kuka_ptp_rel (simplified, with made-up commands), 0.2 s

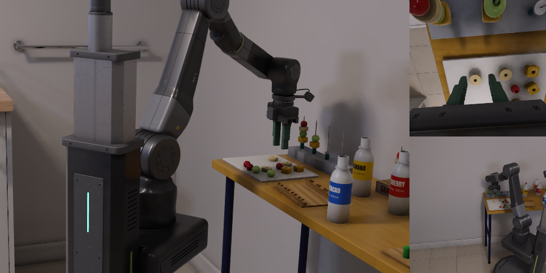R joints 16 33 83 0 64 24, 518 -196 883, 0 0 -100, -64 -77 0, 39. Torso joints 337. Base. Camera -1405 -838 1352, 88 41 -22, 43 -90 4

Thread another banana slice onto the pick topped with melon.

PTP_REL {A1 -0.99, A2 -0.03, A3 2.50, A4 0.00, A5 -2.47, A6 0.99}
